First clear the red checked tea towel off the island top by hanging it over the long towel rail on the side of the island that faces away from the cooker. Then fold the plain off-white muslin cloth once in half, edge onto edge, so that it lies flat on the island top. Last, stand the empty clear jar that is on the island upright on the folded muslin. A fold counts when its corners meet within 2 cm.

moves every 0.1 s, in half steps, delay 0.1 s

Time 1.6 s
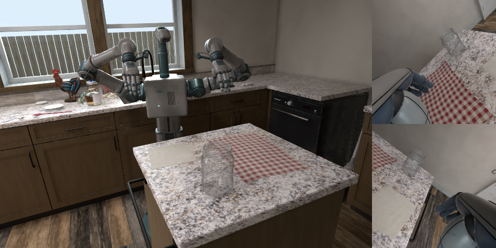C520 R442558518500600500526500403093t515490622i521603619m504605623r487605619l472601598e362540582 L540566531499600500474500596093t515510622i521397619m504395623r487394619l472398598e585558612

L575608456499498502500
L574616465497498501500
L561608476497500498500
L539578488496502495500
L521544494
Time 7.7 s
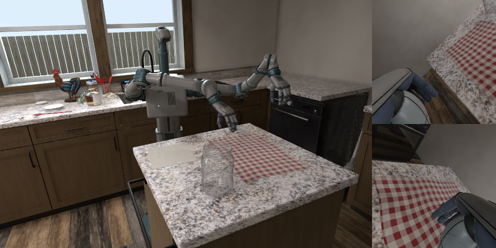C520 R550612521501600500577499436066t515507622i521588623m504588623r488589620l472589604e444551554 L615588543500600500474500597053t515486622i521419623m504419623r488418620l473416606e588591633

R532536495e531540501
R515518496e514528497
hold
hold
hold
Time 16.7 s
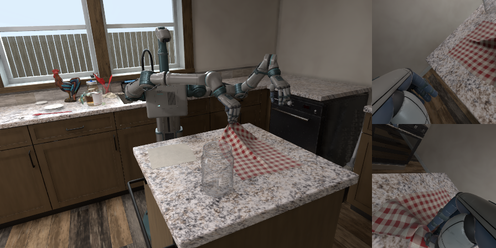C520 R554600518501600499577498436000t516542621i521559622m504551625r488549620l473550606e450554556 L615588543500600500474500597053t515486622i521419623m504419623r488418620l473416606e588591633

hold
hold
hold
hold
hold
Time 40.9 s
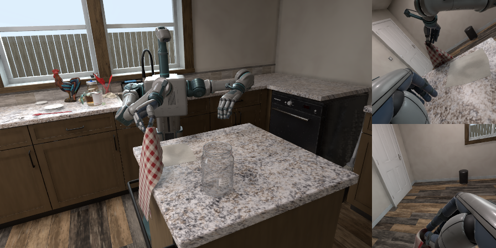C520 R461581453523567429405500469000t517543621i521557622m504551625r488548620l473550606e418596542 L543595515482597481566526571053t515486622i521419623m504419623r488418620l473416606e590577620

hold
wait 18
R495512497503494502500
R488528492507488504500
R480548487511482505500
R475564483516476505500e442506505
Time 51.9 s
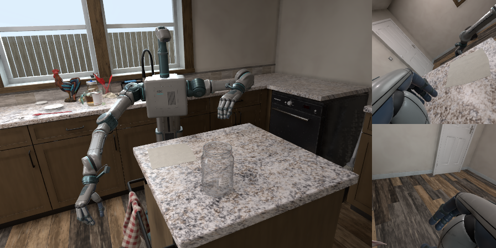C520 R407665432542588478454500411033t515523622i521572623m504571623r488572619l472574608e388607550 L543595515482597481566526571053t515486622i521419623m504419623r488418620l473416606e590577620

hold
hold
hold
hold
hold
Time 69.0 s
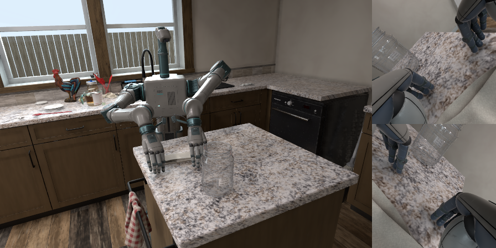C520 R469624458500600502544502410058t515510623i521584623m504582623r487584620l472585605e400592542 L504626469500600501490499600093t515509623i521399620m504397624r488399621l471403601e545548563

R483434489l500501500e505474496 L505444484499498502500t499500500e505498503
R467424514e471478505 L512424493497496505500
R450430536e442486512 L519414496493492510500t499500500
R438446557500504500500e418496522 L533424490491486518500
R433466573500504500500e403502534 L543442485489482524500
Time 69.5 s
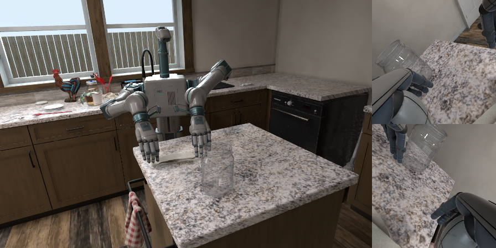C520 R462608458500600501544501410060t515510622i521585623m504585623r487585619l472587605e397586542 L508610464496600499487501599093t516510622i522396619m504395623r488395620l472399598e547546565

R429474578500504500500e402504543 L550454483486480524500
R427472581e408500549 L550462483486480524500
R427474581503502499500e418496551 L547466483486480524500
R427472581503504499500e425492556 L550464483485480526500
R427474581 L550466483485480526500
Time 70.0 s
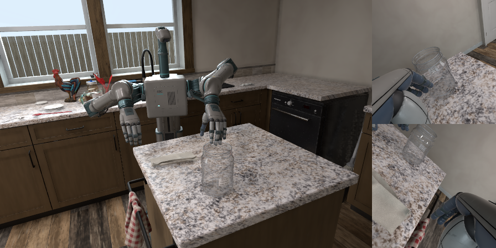C520 R443600478500600499540499409060t515510622i521585623m504585623r487585619l472587605e372586554 L519597459475595484468508594093t515510622i522396619m504395623r488395620l472399598e556545572

R428474580502502501500 L550470483486480524500
R428472580503504499500 L548470482486480524500
R428472580 L544468481486480524500
R428474580503502499500 L538472479486480524500e512508508
R428472580502504501500e453474596 L528476476486480524500e503508502
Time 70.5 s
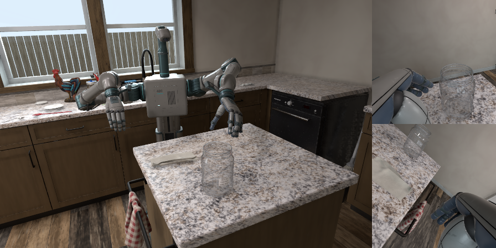C520 R422592500500600499537499407060t515510622i521585623m504585623r487585619l472587605e352581574 L532588454458584465448510585093t515510622i522396619m504395623r488395620l472399598e562545576

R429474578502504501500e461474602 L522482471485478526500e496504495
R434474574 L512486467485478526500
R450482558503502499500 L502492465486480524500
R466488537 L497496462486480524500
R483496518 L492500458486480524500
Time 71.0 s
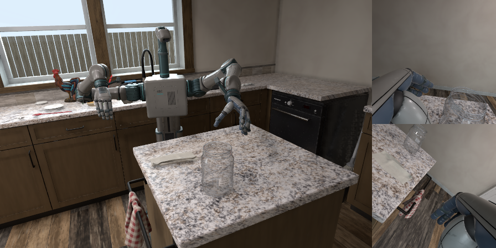C520 R405585519500600499535499406060t515510622i521585623m504585623r487585619l472587605e342576599 L537582445449566445431506572093t515510622i522396619m504395623r488395620l472399598e560546575

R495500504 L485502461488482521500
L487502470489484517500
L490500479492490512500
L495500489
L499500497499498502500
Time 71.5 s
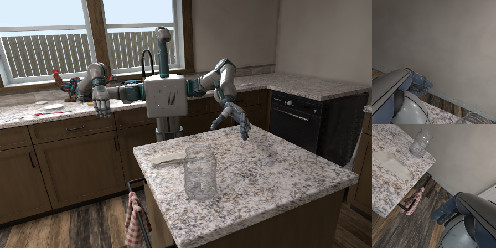C520 R402585521500600500535500406060t515510622i521585623m504585623r487585619l472587605e342576602 L534582436448551431421500561093t515510622i522396619m504395623r488395620l472399598e552546569

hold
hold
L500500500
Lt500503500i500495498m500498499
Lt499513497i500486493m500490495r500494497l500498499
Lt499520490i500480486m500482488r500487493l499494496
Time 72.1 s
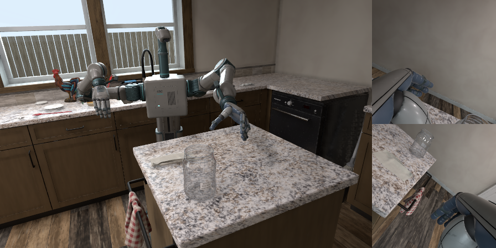C520 R402585521500600500535500406060t515510622i521585623m504585623r487585619l472587605e342576602 L533582435448550431420500560093t515511622i522395619m504395623r488395620l472399598e551546568

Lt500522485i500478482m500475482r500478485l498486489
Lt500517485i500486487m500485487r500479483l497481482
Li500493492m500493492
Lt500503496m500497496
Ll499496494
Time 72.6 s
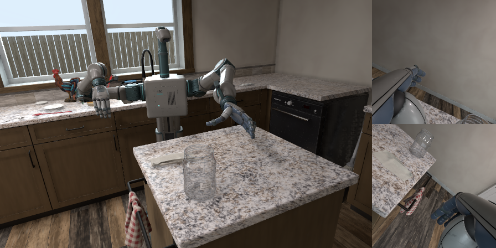C520 R402585521500600500535500406060t515510622i521585623m504585623r487585619l472587605e342576602 L534582435448550431420500560093t515536606i522370600m504370605r487370602l469380582e551546568

L497500501t500494503i500507506m500506505r500507506l502504505
L483502496499498502500t500491508i500512510m500512510r500512510l503509510e494504494
L465506491495496504500t500488509i500512510m500512510r500512510e486504488
L447512486492492504500t500493507i499500500m500500499r500504504l501503503e474508481
L436514481491492506500t500487507i499504502m500502501r500503502l500502502
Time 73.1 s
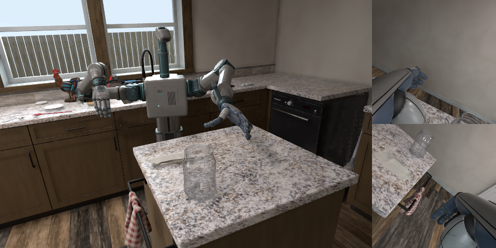C520 R402585521500600500535500406060t515510622i521585623m504585623r487585619l472587605e342576602 L530583434448548429419500559093t515529612i522380608m504379612r487378609l471385587e550546567

L437522472494494506500t500499501i500503502m500502502l500501501
L445530464495494504500t500496502i500502501m500501501
L457534460t501489505i500506503m500503501r500501501
L470532458t500504498i500501501m500502501
L474528459t500501500i500499500m500501501
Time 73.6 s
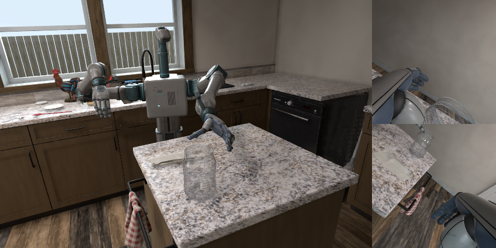C520 R402585521500600500535500406060t515510622i521585623m504585623r487585619l472587605e342576602 L515589426451542424416500554093t515519618i521383609m504380613r488381611l471387589e538554558

L478522464t500493502i500502501m500503501
L479518470t500502499i500499500m500499500
L483514475t500493502i500504502m500502501
L491508484t500508496i500497499m500497500
Li500499500m500500501
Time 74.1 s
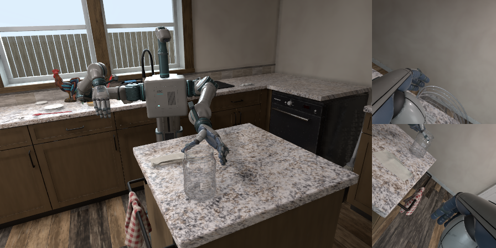C520 R402585521499600500535500406060t515510622i521585623m504585623r487585619l472587605e342576602 L508595416450542424416500555093t515517619i521385611m504382614r488382611l471387589e526567551

Lt500507496
hold
Lt500498501i500505504m500506504r500506504l500503503
L500500500t500488506i500512508m500512508r500512508l500508507
Li500513507m500512507r500512507l500510508
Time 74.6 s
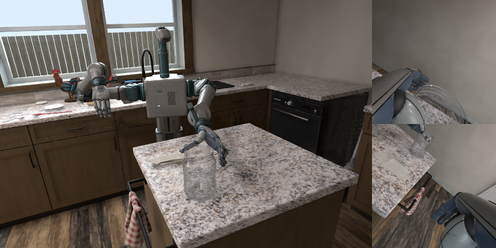C520 R402585521500600500535500406060t515510622i521585623m504585623r487585619l472587605e342576602 L508595416451542424416500555093t515522616i521384612m504383616r488383612l471387590e525568551

Li500514506m500513504r500514504l501510507
Lt500497501i500512504m500513501r500515501l501511506
Lm500511501r500513500l501509505
Lt500508496i500505501m500511500r500498500
Lt500508495i500506501m500505500
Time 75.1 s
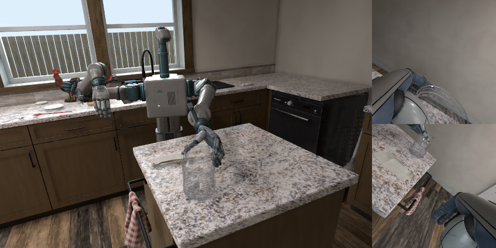C520 R402585521500600500535500406060t515510622i521585623m504585623r487585619l472587605e342576602 L508595416451542424416500555093t515513621i521404621m504403623r487402619l472403601e525568551

Li500502501m500500499l500502501
Lt500492503i500511502m500499500r500501500l500509503
Lt500477506i500515501m500504500r500503501
Lt500479506i500514501
Li500513501r500502501l500498500
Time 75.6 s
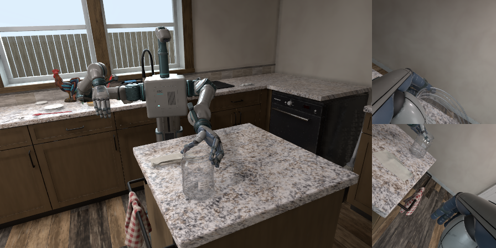C520 R402585521500600500535500406060t515510622i521585623m504585623r487585619l472587605e342576602 L508595416451542424416500555091t515515619i521411623m504407623r488399619l472412604e525568551

Lt498485502i500515501m500505500r500501500l500496499
L499496502t497484502i499517501m500506500l500497499
L501482506i499519501l500499500
L498464513t498483502m500507500r500501500
L490452534500502500500t499481502i499520500
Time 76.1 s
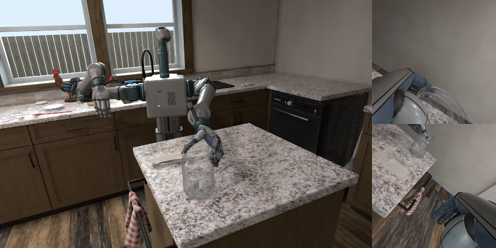C520 R402585521500600500535500406060t515510622i521585623m504585623r487585619l472587605e342576602 L508594416451542424416500554088t515512621i521410622m504407623r488401620l472408603e525567551

L480452556500506500500
L474466576500508500500t500479502i499521500m500508500r500501500l500501500e561420543
L465490589503510499500e578452542
L460498593502510501500t500476502i500521500m500509500r500502500e594494536
L458496592500510500500t500475502m501510500r500503500l500497499e594522531
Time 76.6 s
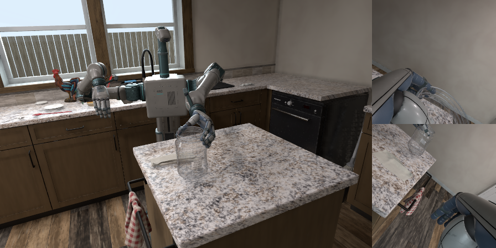C520 R402585521500600500535500406060t515510622i521585623m504585623r487585619l472587605e342576602 L502585432447543427419500558087t515512621i521411622m504407623r488402620l472409603e539549560

L461494592500512500500t499474502i500522500l500496499e583536526
L461494592500512500500e570538525
L459496595500512500500t499472502i499524500m500511500r500504501l499500500e559542523
L459498591500512500500e549544520
L463502586500510500500t500470502i499525499l500501500e541550515
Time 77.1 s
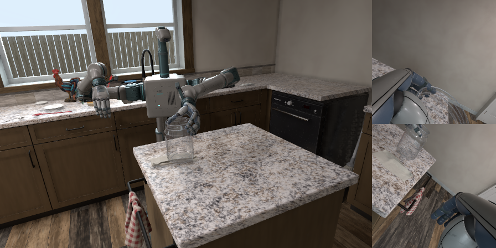C520 R402585521500600500535500406060t515510622i521585623m504585623r487585619l472587605e342576602 L490584458440542432425500566087t515511621i521411623m505408623r488403620l472406602e560557568

R500500500 L466506576500508500500e531548511
L479518551500506500500t500471502l500498499e521548504
L489526524500504500500t499471502l500491496e512542501
L496520509e506528499
hold
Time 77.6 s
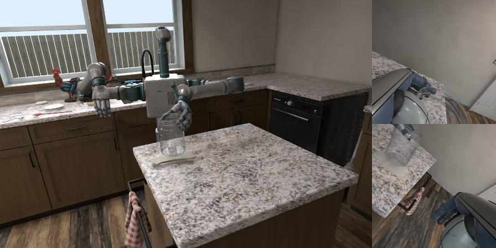C520 R402585521500600500535500406060t515510622i521585623m504585623r487585619l472587605e342577602 L482586475436542436429500570087t516512621i521412623m504408623r488403620l472404601e567569571

Ll500499500
L500502500
hold
L498512499t499472502l500501501
L498522499e498520496
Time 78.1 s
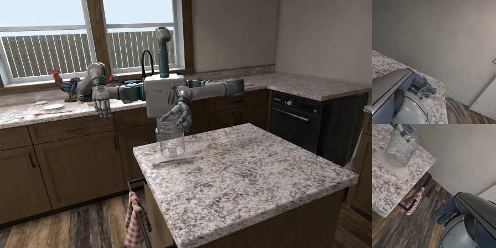C520 R402585521500600500535500406060t515510622i521585623m504585623r487585619l472587605e342576602 L482587476436542436429500571087t516512621i521412623m504408623r488403620l472399599e568571571

L498526499e501534496
L500526500e499530497
Re499498502 L500520500l500501501e501520498
L499514502e503518499
Re499494504 L499506502e500506500
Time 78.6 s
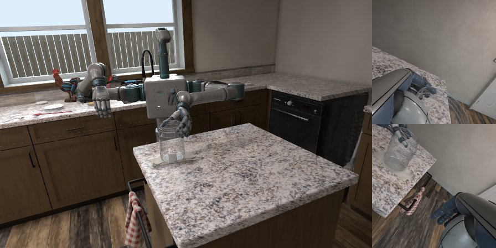C520 R402585521500600500535500406060t515510622i521585623m504585623r487585619l472587605e342577602 L482594475436542436429500571087t516512621i521412623m504408623r488403620l472400599e568577570

hold
Lr501504501l500501501
hold
hold
L500502500t498479502i499518500m500508500r500503500
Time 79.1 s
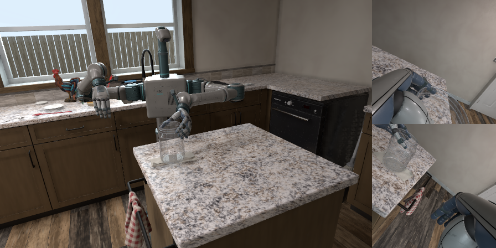C520 R402585521500600500535500406060t515510622i521585623m504585623r487585619l472587605e342576602 L482595476436542436429500571087t516512621i521412623m504408623r488403620l472402600e568578570

L502502501t499493501i500506500m500503500r500501500
L511496509t500501499i500499500m500499500r500499500l500499499
L522486522t500504498i500497500m500497500r500498501l500497498
L536474536t499505497m500495500r500494500l500495497
L545466544t502513494i500479493m500478495r500484494l500489492
L553458547t502518488i500473487m500483495r500487494
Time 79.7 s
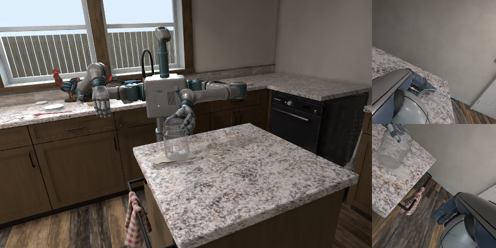C520 R402585521500600500535500406060t515510622i521585623m504585623r487585619l472587605e342576602 L487591481436542436429500571093t516516619i521407622m504403623r488398620l472398598e572577574

L556452546t500511491i500480490m500485494
L554450541t497505497m500493496r500494496l499496496
L551452536t500497501i500500499m500496498
L539462528
L526474519l500499500
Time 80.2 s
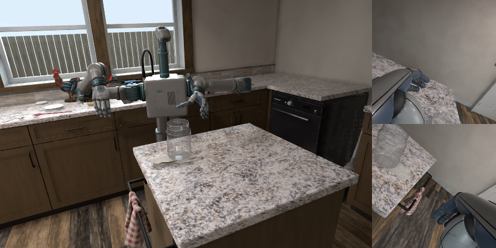C520 R402585521500600500535500406060t515510622i521585623m504585623r487585619l472587605e342576602 L502578493436542436429500570093t514525615i521384611m504384616r488384613l472388590e583573591

L513488509t501498501l501501502
Ll500501501
Lt500499500l500499500
hold
L498502499
L494516498
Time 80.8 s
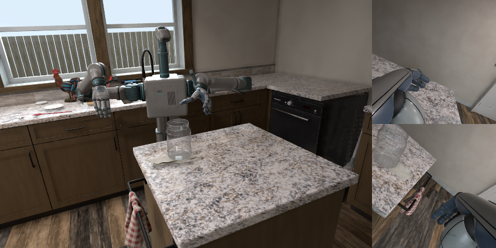C520 R402585521500600500535500406060t515510622i521585623m504585623r487585619l472587605e342576602 L504576495436542436429500571093t515522616i521385611m504383616r488383612l472388590e584573595

L487532498
L477546492
L469554485
L466544475e480520458
L465534470e478514457
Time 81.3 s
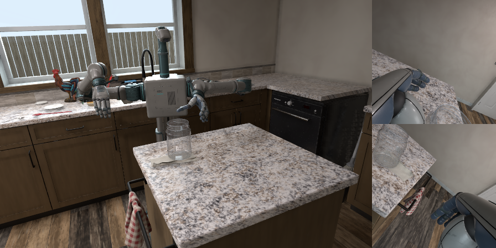C520 R402585521500600500535500406060t515510622i521585623m504585623r487585619l472587605e342576602 L499585493436542436429500571093t515522616i521385611m504383616r488383612l472387590e583575591

L466530468e474508456
L468524469e473510458
L472522474e475510465
Re500502500 L478518478e480504472
L489510488
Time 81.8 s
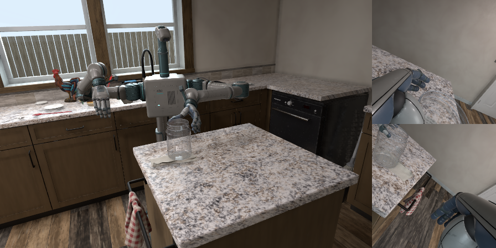C520 R402585521500600500535500406060t515510622i521585623m504585623r487585619l472587605e342575602 L490593485436542436429500571093t515522616i521385611m504383616r488383612l472387590e576578579

L495502497
hold
hold
L500500500t500497502i500505504m500506504r500505503l500505504
Lt500488506i500511507m500512507r500511507l500511508
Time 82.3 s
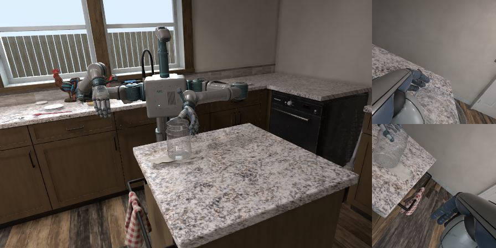C520 R402585521500600500535500406060t515510622i521585623m504585623r487585619l472587605e342576602 L489594483436542436429500571093t515522616i521385611m504383616r488383612l472387590e575578577

Li500512507m500512506l500511508
Li500513506m500512503r500511504l500510506
Li500511504m500511501r500512501l500508505
Lt500498501i500509503m500513501r500512500
Lt500505497i500502500m500503500r500501500l500504502
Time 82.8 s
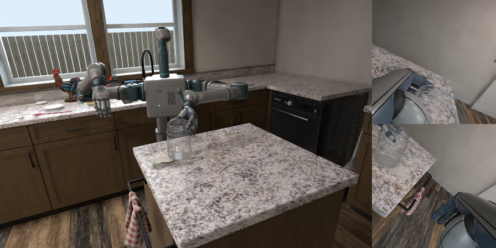C520 R402585521500600500535500406060t515510622i521585623m504585623r487585619l472587605e342576602 L489594483436542436429500571093t515510622i521401620m504400623r488398619l472401600e575578577

Lt500489501i500503501m500502500r500502500l500504502
Lt500473502i500508501m500504500r500503501
Lt501466502i500517502m500509500r500506501
Lr500508502
Lt500462500i500524502m500518499r500509502l501506502
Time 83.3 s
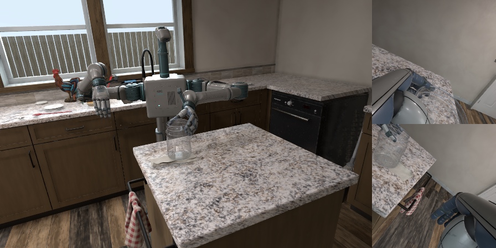C520 R402585521500600500535500406060t515510622i521585623m504585623r487585619l472587605e342576602 L489594483436542436429500571088t516508622i521405621m504405623r488400619l472407603e575578577

L500496500l501507503
L500484500i500521502r501507501l500505502
L497470498t499460499m500514498l500499500
L487466487r501505501l500501500
L476474475
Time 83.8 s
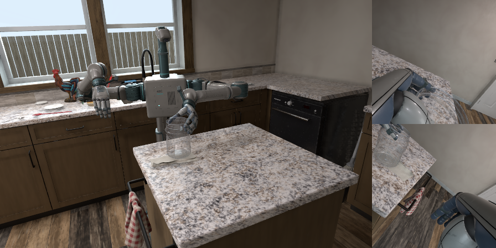C520 R402585521500600500535500406060t515510622i521585623m504585623r487585619l472587605e342576602 L489591483436542436429500571087t516510622i521407622m505408623r488403620l472411604e574577577

L468490465m500513499l500499500
L470506466r500505501l500497499
L481522478
L493528493l500501500
L500524500
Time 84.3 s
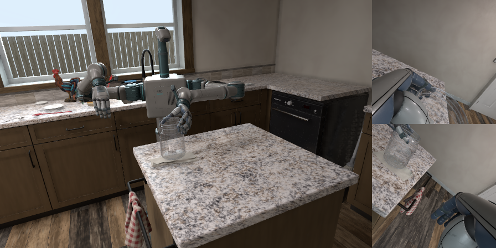C520 R402585521500600500535500406060t515510622i521585623m504585623r487585619l472587605e342576602 L482590475436542436429500571087t515510622i521407622m505408623r488402620l472408603e568576570

L502518501l500501500
L500510500l500497499
Ll500492497
L500502500
Ll499500500
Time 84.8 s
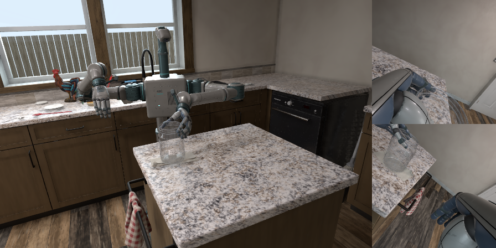C520 R402585521500600500535500406060t515510622i521585623m504585623r487585619l472587605e342576602 L482594475436542436429500571087t515510622i521407622m505408623r488402620l472406602e567577570

Lt500470502i499515502m499510500r500504501l500502501
Lt500490502i500505501m500503500r500501500l500501501
Lt500501500i500499500m500499500r500499500l500499499
Lt500503498i500497499m500497500l500497498
Lt499504497i500496499m500495500r500495500l500496498
Lt500512494i500480490m500476493r500485495l500485490
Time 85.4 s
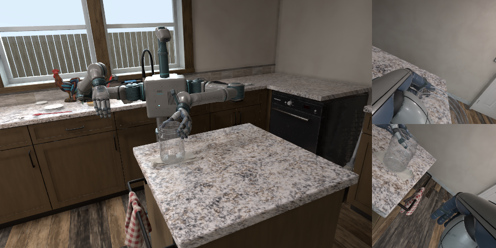C520 R402585521500600500535500406060t515510622i521585623m504585623r487585619l472587605e342576602 L482594475436542436429500571092t516512621i521405622m505406623r488401620l472403601e567577570

Lt502519488i500477487m500476491r500483492l500486490
Lt500517488i500483491m499483493r500488493
Lt499508492i500492494m499492495r500493495l500495496
Lt498502497r500494496l499496496
Li500499499
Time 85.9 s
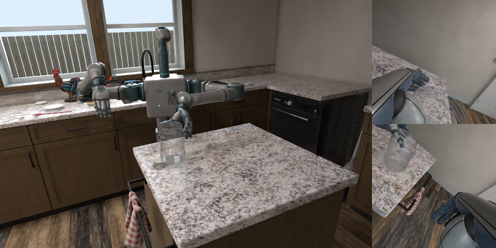C520 R402585521500600500535500406060t515510622i521585623m504585623r487585619l472587605e342576602 L482594475436542436429500571093t516533608i521382610m504382615r488384612l472388590e567577570

hold
hold
hold
L511494509
L523486523
L536476536t500497502
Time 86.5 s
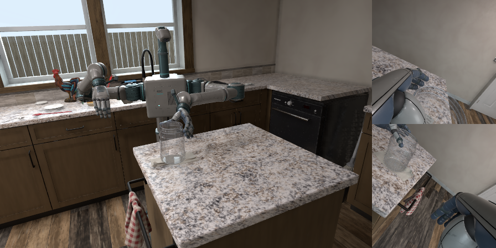C520 R402585521500600500535500406060t515510622i521585623m504585623r487585619l472587605e342576602 L483594476436542436429500571093t515533608i521381609m504379613r487379609l471385587e568577570

L547468545t500495505
L553462550t500493507
L555456548t500495505
L552452544
L549450538
